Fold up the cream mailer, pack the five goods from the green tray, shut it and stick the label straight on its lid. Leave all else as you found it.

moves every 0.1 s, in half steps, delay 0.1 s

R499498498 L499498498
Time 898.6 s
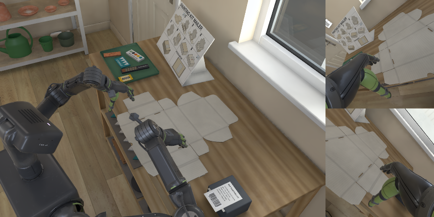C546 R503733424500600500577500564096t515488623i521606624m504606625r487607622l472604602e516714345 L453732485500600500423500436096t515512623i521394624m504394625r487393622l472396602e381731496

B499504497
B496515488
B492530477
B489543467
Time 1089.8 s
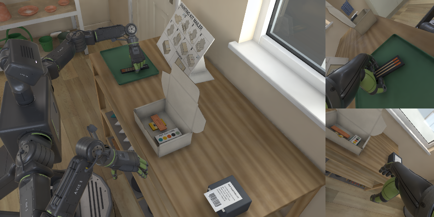C546 R469724392500600500594500533077t515501624i521593626m504593626r488594622l473593608e414710323 L461763584500600500464500593017t517476606i517432607m506456570r491460562l479461556e388714580

L496476501m500500497r500500497l500500498
L499450498500494500500m500500497r499500497l500500498
L501428496500484500500
L500406487500470500500i501507497m500500497r500499498l500499498
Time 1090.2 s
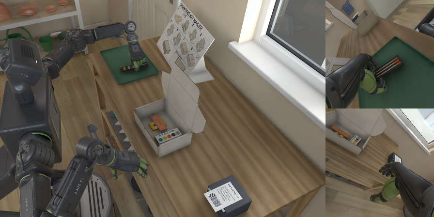C546 R469724392500600499594500533077t515501624i521593626m504593626r488594622l473593608e414710323 L461757584500600500463500593017t517476607i517432608m506456567r490460559l479461554e388713580

L498396475500456500500e455464511
L502416444502446499500
L508446411500438500500m500499498r499499499l500499499
L514474390499436498500
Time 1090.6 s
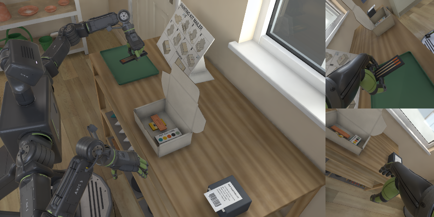C546 R469724392500600499594500533077t515501624i521593626m504593626r488594622l473593608e414711323 L461737576500600501432499573017t517476607i517432608m506456564r491459558l479460552e376706583

L515490381499438498500
L516496379498438501500r500499499l500499499e497486499
L516496379498438501500e521474493
L514498379497440499500e544466485
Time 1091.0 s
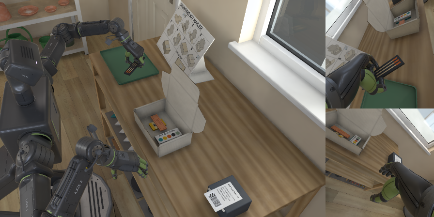C546 R469724392500600499594500533077t515501624i521593626m504593626r488594622l473593608e414711324 L465735550499600501406499535018t517476607i517432608m506455562r490458556l478458551e375703582

L513498382497440499500
L518496384497442499500
L526494382499446498500
L535494385500456500500e615446428
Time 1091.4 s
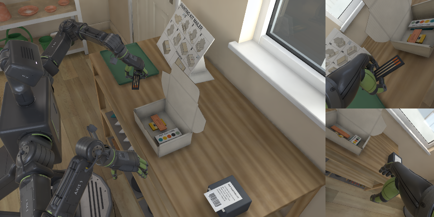C546 R469724392500600499594500533077t515501624i521593626m504593626r488594622l473593608e415711324 L469734524500600501400500492018t517476607i517432608m506455562r490458556l478458551e393693575

L545496390498464501500e612452414
L554498397498472501500e603466406
L562500401500480500500e595478400
L567498404500484500500e583484396
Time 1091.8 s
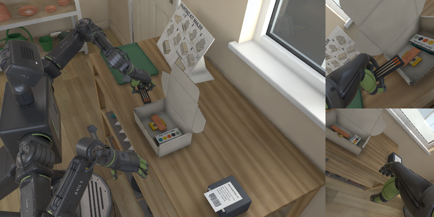C546 R469724392500600500594500533077t515501624i521593626m504593626r488594622l473593608e415711324 L478734503500600500405500469018t517476607i517432608m506455562r490458556l478458551e411686560

L566496406499484498500e571488392
L560504408499484498500
L557516411499486498500
L541544433499490498500
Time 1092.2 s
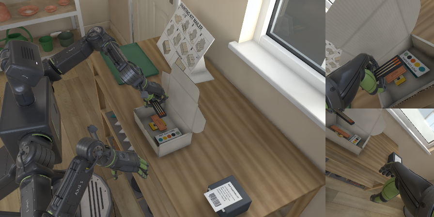C546 R469724392500600500594500533077t515501624i521593626m504593626r488594622l473593608e415711324 L494735480499600501410500456018t518476607i517432608m506455562r490458556l478458551e431685531

L521574461499494498500
L506588487e520540483
L499588503e512536498
L499566504
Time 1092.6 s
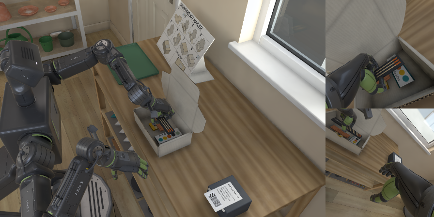C546 R469724392500600500594500533077t515501624i521593626m504593626r488594622l473593608e415711324 L499751472500600501412500453018t518476607i517432608m506455562r490458556l478458551e436694525

L501540502
L500514500t499495497r500499500
L498504501
L498504501
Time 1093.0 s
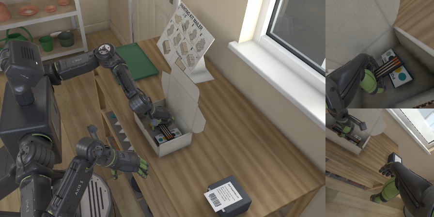C546 R469724392500600500594500533077t515501624i521593626m504593626r488594622l473593608e415711324 L499758472500600501412501453017t517476607i517432607m506455562r490457556l478458551e436697525

hold
L499498503500500500500
hold
hold
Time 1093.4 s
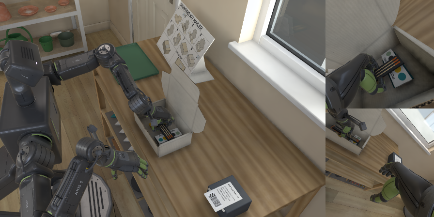C546 R469724392500600500594500533077t515501624i521593626m504593626r488594622l473593608e415711324 L499758472501600501412501453017t517476606i517432607m506455562r490457556l478458551e436696525

hold
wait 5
Lt500498500i501504499
Lt500500499i500501500
Lt500502500i500498500
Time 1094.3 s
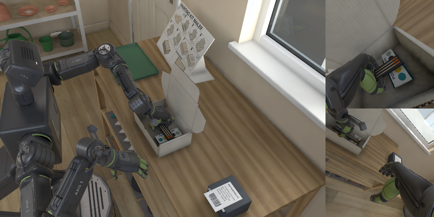C546 R469724392500600500594500533077t515501624i521593626m504593626r488594622l473593608e415711324 L499758472501600501412501453017t517476607i517432607m506455562r490457556l478458551e436696525

Lt499504500i499496500
Lt497506501i499493500m500501503r500501502l500501501
L498498501t497506500i499494500m500501507r500500504l501503503
Lt500502500i500497500m500502508r500501505l500501504
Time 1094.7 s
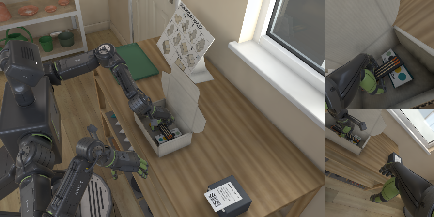C546 R469724392500600500594500533077t515501624i521593626m504593626r488594622l473593608e415711324 L499758472500600501412501453025t516481607i516426608m506456564r490457557l478459551e436697525

Lm500501507r500501503l500501503
L500480500m500500505r500503504l501501505
L501448502r500502504
L501420502m500499502l501501504
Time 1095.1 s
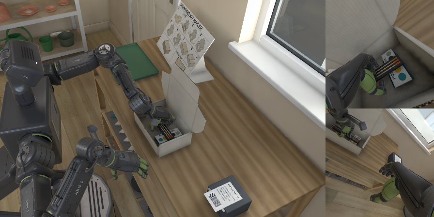C546 R469724392500600500594500533077t515501624i521593626m504593626r488594622l473593608e415711324 L499757472500600501412501453026t516482607i517425608m506457572r490459561l478460555e436696525

L500402500r500500502
L484402508501504502500m500500501r500500502e480448504
L458412525501510502500
L434438543500514500500
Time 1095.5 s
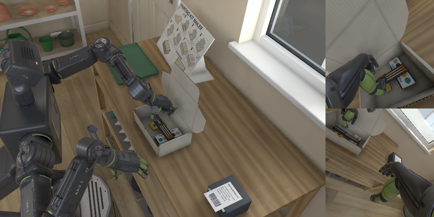C546 R469724392500600500594500533077t515501624i521593626m504593626r488594622l473593608e415711324 L497736473500600501411500455026t516482607i517425608m506456574r490460566l479461559e431684528

L417468553498520501500
L408488558498522501500
L402494560500524500500e436496593
L420498546501518502500
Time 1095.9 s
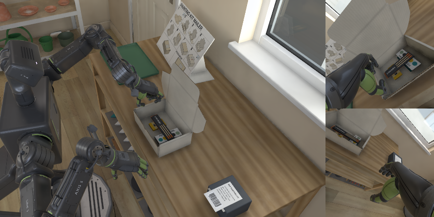C546 R469724392500600500594500533077t515501624i521593626m504593626r488594622l473593608e415711324 L482729483501600500406501466026t516482607i517425608m506457574r490460566l479461559e423682544

L461500522
L491500505501502502500
hold
hold
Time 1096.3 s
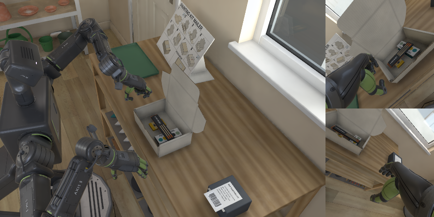C546 R469724392500600500594500533077t515501624i521593626m504593626r488594622l473593608e414711324 L472729489500600501403501474026t516482607i517425608m506457574r490460566l479461559e416682553

hold
hold
L497500505
hold
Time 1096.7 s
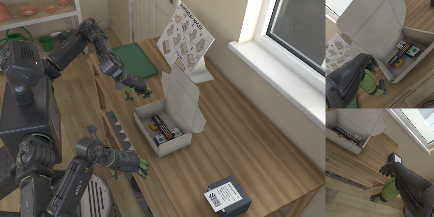C546 R469724392500600500594500533077t515501624i521593626m504593626r488594622l473593608e415711324 L472729489500600501403500474026t516482607i517425608m506457574r490460566l479461559e416682553

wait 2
Lt500500501i500499502
Lt501504507i499494509m500499509r500500503l500500501
Lt501513515i501483516m499491530r499501521l501503511
Lt500523516i502478515m498464547r497478548l499492536
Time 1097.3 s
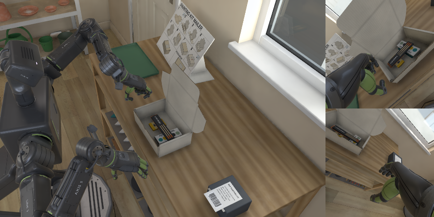C546 R469724392500600500594500533077t515501624i521593626m504593626r488594622l473593608e415711324 L472729489500600501403500474034t517486614i516417617m506456585r490461572l479462562e415682553

Lt498525509i504478507m498442540r495444552l494463547
Lt501518502m499447521r498439534l492438533
Lt499509499i503494499r500457509l492444509
Lm500488500r501479498l498467494
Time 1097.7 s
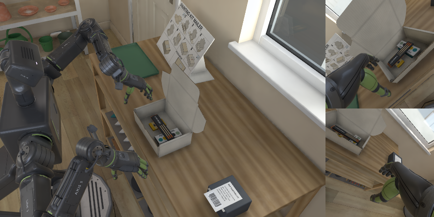C546 R469724392500600500594500533077t515501624i521593626m504593626r488594622l473593608e415711324 L472729489500600501403500474096t517511623i520395624m504398625r487403623l472408608e416682553

Lr501490498l500488494
Lt499500500m500498500r500494499
B498493505
Ll500497498 B496481513
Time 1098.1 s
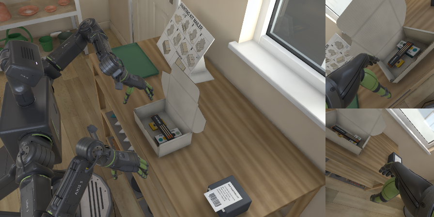C546 R469724392500600500594500533077t515501624i521593626m504593626r488594622l473593608e415711324 L472729489500600501403500474096t515512623i521394624m504394626r488394622l472399604e415682553

B494468523
B492457530
B491449535
B490445538
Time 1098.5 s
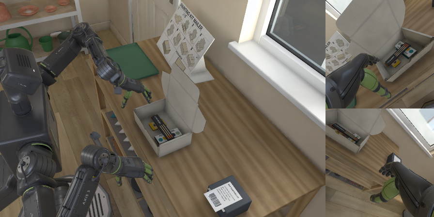C546 R475724383500600500591500541077t515501624i521593626m504593626r488594622l473593608e427711310 L469729480500600501406500466096t515512623i521394624m504394625r487393622l473399604e408682538

B490445539
B490448536
B492455531
B493465525
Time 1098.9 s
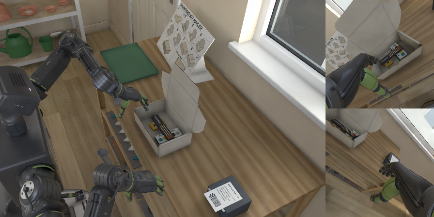C546 R484724371500600500586500551077t515501624i521593626m504593626r488594622l473593608e444711295 L467729467500600501410500456096t515512623i521394624m504394625r487393622l473399604e400682520

B495476517
B498489508
hold
hold
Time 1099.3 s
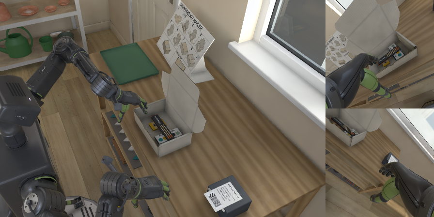C546 R487724369500600500584500554077t515501624i521593626m504593626r488594622l473593608e450710291 L467729464500600501412500453096t515512623i521394624m504394625r487393622l473399604e397682515

hold
hold
hold
hold
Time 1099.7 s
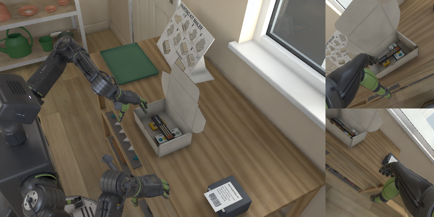C546 R487724370500600500584500554077t515501624i521593626m504593626r488594622l473593608e449711291 L467729465500600501412500453096t515512623i521394624m504394625r487393622l473399604e398682515

hold
hold
hold
R537498534524510509500t500504500i500497500m500496500r500496500l499495502 L524522515503500495500t500496501i500504501m500505500r500505500l500505503
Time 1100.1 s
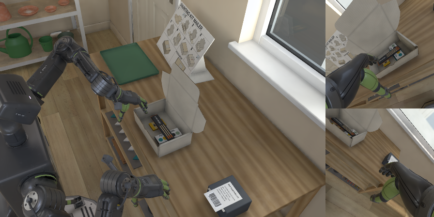C546 R487724370500600500584500554077t515501624i521593626m504593626r488594622l473593608e449711291 L467729465500600501412500453096t515512623i521394624m504394625r487393622l473399604e398682515

R575500567547518516500t500512500i500489500m500488500r500489500 L547546526504500488500t500489501i500512501m500512500r500512500l500511505
R591504583555522519500r500489500l499495501 L542558524503500491500t500486501i500513501m500512500r500512500
R590504586558524521500t500504500i500490500m500495500r500495500l500496500 L523558513503500495500t500487500i500512500m500512500r500512500l500510503
R584502579559524518500t500503500i500496500m500497500r500496500 L508554504t500488500i500511500m500512500r500512500l500511501
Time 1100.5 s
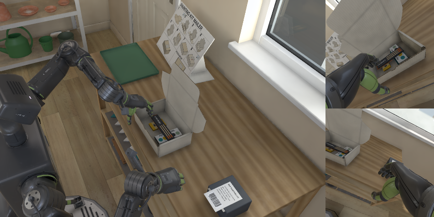C546 R502725385490594532591495542057t515511624i521584626m504583626r488584622l472587610e454710294 L475739469505600503412506453079t515500624i521407626m504405625r488405622l473409609e400687516

R581502572559524518500t500503500i500499500l500496500 L498546501t500487500i500511500m500512500r500512500l500512500e507518502
R580502568557524519500t501517498i500494499m500494499 L496524499499500498500t500486500i500512500m500512500r500512500l500510500
R580504570554524518500t500504499i500497499m500498499l500498500e536500532 Lt500488500i500512500m500512500r500512500l500505500
R581506572549520515500t500498500i501500500m500500499e544496544 Lt500490500i500512500m500512500r500512500l500505500
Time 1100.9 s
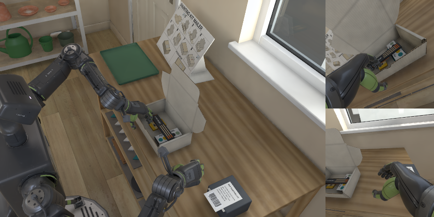C546 R522725404487567573598497521041t515521624i521577625m504578625r488581622l473583609e463710301 L476747469506600503412507453046t515483624i521422626m504422625r488421622l473423609e402692516

R579508573540516512500i500503500m500502500e549498553 Lt500500499i500501500m500501500r500506500l500502500
R575508572528512508500e553500562 Lt500495499i500503499m500502499r500504500l500503500
R572506569518508504500i500501500 Lt500497500i500502500m500503500l500502500
R570506565509506503500 Lt500497501
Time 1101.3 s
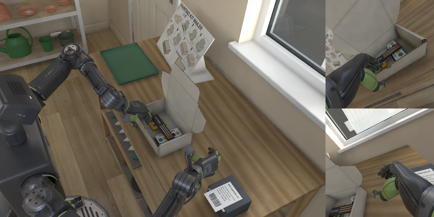C546 R539726420489549587599500513051t515514624i521580625m504580625r488581622l473583609e474709314 L476747469506600503412507453035t515478624i521428625m504427625r488429622l473427609e402692516

R568506564 Lt500501500i500500501m500499500
R566506564 Lt500495499i500503499m500501499
R560510566 Lt500499500i500501500m500501500
R532514565e527502573
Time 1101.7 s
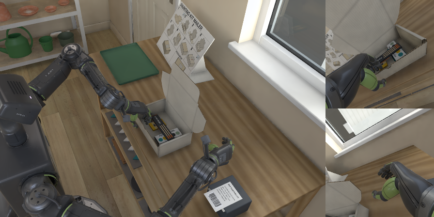C546 R553729434489547587599501512052t515513624i521580625m504580625r488581622l473583609e483712332 L476747469506600503412507453030t515475624i521431625m504429625r488429622l473427609e402692516

R500514563
R479512558 L496498499
R474512547
R482506527
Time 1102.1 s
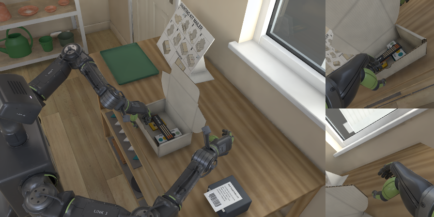C546 R551732446490547588599501511052t515513624i521580625m504580625r488581622l473583609e485710340 L475747469506600503412507453031t515476624i521430626m504430625r488429622l473427609e402692516

R491500511
hold
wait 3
R496496499
hold
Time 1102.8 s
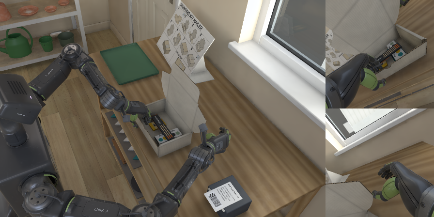C546 R551733447490547588599501511052t515513624i521580625m504580625r488581622l473583609e485710341 L475747469506600503412507453031t515476624i521430626m504430625r488429622l473427609e402692516

L499498498
hold
L498498501
hold
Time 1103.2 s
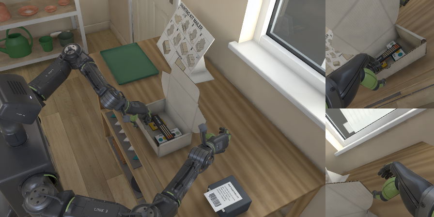C546 R551733447490547588599501511052t515513624i521580625m504580625r488581622l473583609e485710341 L476747469506600503412507453031t515476624i521430626m504430625r488429622l473427609e402692516

Lt500495500i500506500m500505500r500505500l500505500
hold
Li500506500m500505500r500505500l500505500
Lt500496500i500506500m500505500r500505500l500505500
Lt500496500i500506500m500505500r500505500l500505500
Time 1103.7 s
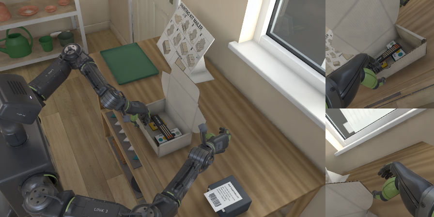C546 R551733447490547588599500511052t515513624i521580625m504580625r488581622l473583609e485710341 L476747469506600503412507453020t515471624i521437626m504436625r488435622l472433609e402692516

Lt500496500i500506500m500505500r500505500l500505500
Lt500496500i500507500m500505500r500505500l500505500
Lt500496500i500507500m500505500r500505500l500506500
Lt500496500i500507499m500505500r500505500l500506500
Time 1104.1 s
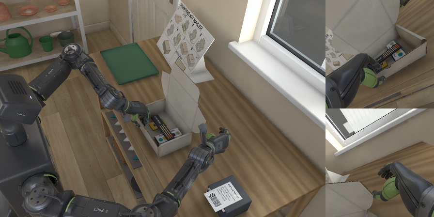C546 R551733447490547588599501511052t515513624i521580625m504580625r488581622l473583609e485710341 L476747469506600503412507453008t515466624i521445626m504442626r488442622l472440609e402692516

Lt500495500i500504499m500506500r500505500l500506500
Lt500495500i500502499m500506500r500505500l500505500
Lt500495500r500505500
Lt500493497i500506498m500502498r500507500l501506500
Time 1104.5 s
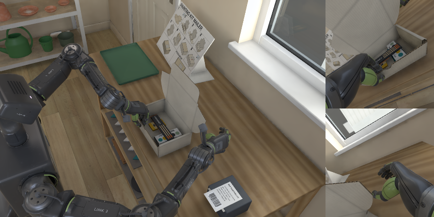C546 R551733447490547588599501511052t515513624i521580625m504580625r488581622l473583609e485710341 L476747469506600503412507453000t515463625i521447626m504448626r487447622l472447609e402692516

Lt502479491i499514495m500505496r500506498
Lt504466482i498521490m501509494r501506497
Lt505463480i498520490m501509495r501507497l501503499
Lt505463479i497521489r502506497
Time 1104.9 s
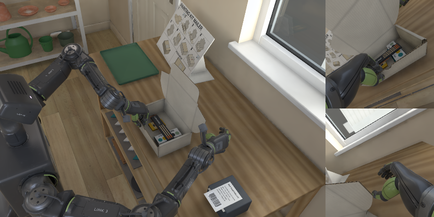C546 R551733447490547588599501511052t515513624i521580625m504580625r488581622l473583609e485710341 L476747469506600503412507453000t515462624i521450625m504449624r487450622l472450610e402692516

hold
hold
L498506501r501504498
R492496501 L499514498
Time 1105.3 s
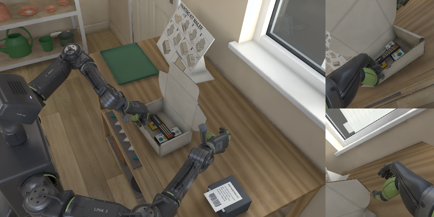C546 R550733447490547588599500511052t515513624i521580625m504580625r488581622l473583609e485710341 L476747469506600503412507453000t516461624i521449625m505449624r488451622l472452609e402692516

R472492497502500499500 L499522498
R449490494 L499530498
R441488494500498500500e489482466 L499530498
R442488505500492500500e492490475
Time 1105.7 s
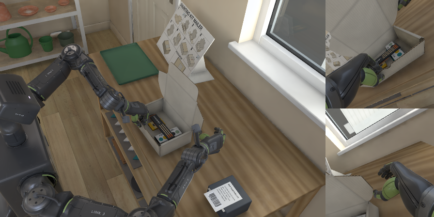C546 R543731445491547588599500511048t513518624i521580625m504580625r488581622l473583609e484708337 L476748469508600504412509453000t515461624i521450625m505450624r488451621l472452609e403693516

R445486518500484500500t504494501e494486487
R451484531500476500500t505492501e499488503
R466476543500472500500t505492501
R480472553498470501500t504493500
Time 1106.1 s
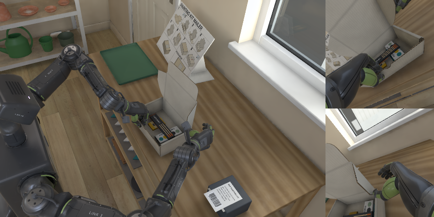C546 R531727450477547585597499526051t514514624i521580625m504580625r488581622l473583609e483705336 L476748469508600504412509453000t516461624i521450625m505450624r488451621l473452609e403693516

R492472558497470503500t504494500
R501474559498472507500
R511480558497480509500t503499500
R518488553496488512500t503501500
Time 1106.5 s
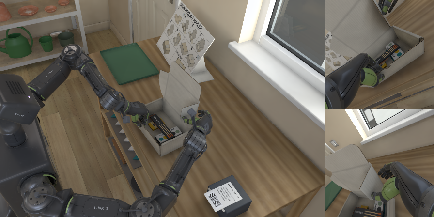C546 R530722461460547579590503544057t516508624i521580625m504580625r488581622l473583609e486710346 L476748469508600504412509453000t515461624i521450625m505450624r488451621l472452609e403693516

R513494533496494508500t502503500
R506498513499498503500t502504500
Rt502505500
Rt502506500
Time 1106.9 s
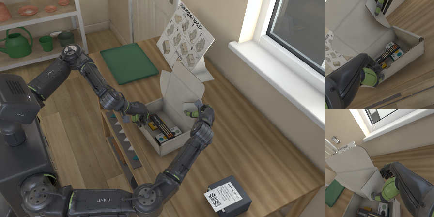C546 R532721466454547576587508548057t516508624i521580625m504580625r488581622l473583609e487711358 L476748469508600504412509453000t516461624i521450625m505450624r488451621l473452609e403693516

Rt501502500i500495500m500495500r500495500l500495500
Rt500501500
Rt499500500i500495500r500495500l500495500
Ri500495500m500496500r500495500l500495500
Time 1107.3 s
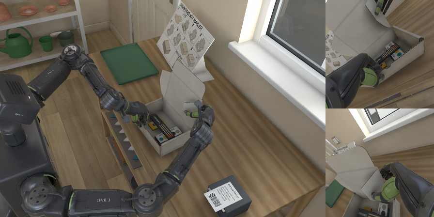C546 R532721466455547576588508548052t516509624i521576625m504576625r488577622l473579609e487711358 L476748469508600504412509453000t516461624i521450625m505450624r488451621l473452609e403693516

Ri500495500m500496500r500495500l500495500
Ri500495500m500496500r500494500l500495500
Ri500495500m500496500r500494500l500495500
Ri500495500m500496500r500494500l500495500
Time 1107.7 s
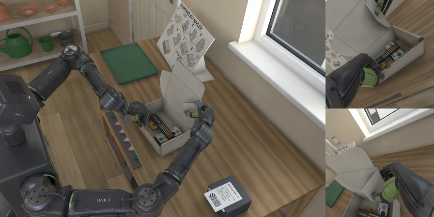C546 R532721466455547576588508547048t515507624i521571625m504572625r488571622l473573609e487711358 L476748469508600504412509453000t516461624i521450625m505450624r488451621l473452609e403693516

Ri500495500m500496500r500494500l500495500
Ri500495500m500496500r500494500l500495500
Ri500495500m500496500r500494500l500495500
Ri500495500m500496500r500494500l500495500
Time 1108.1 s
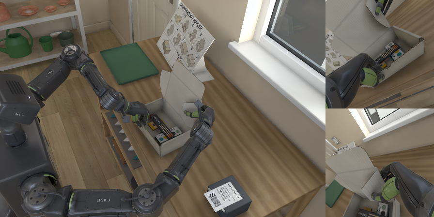C546 R532721466455547576588508547043t515507624i521564625m504567625r488563622l473567609e487711358 L476748469508600504412509453000t516461624i521450625m505450624r488451621l473452609e403693516

Ri500495500m500496500r500494500l500495500
Ri500495500m500496500r500494500l500495500
Ri500495500m500496500r500494500l500495500
Ri500495500m500496500r500494500l500495500
